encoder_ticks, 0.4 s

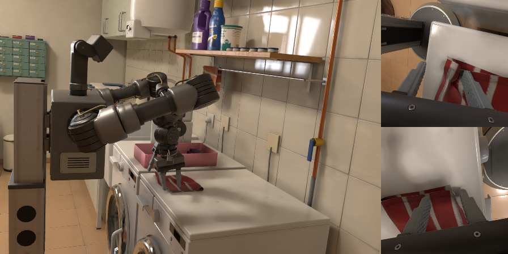R joints 115 9 -113 131 -65 -2 118, 407 -96 876, 17 0 -99, -99 -1 -17, 50. L joints 110 10 -113 108 -62 34 99, 393 76 881, -37 0 -93, 93 1 -37, 61. Torso joints 636. Base. Camera -46 -1429 1375, 35 92 -18, 94 -34 8
3357,2154,759,3542,1314,2026,3391,50,3297,2163,761,3282,1339,2436,3170,61,636,0,0,2048

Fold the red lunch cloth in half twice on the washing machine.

3357,2154,759,3542,1314,2026,3391,50,3295,2168,773,3311,1341,2425,3198,61,636,0,0,2048
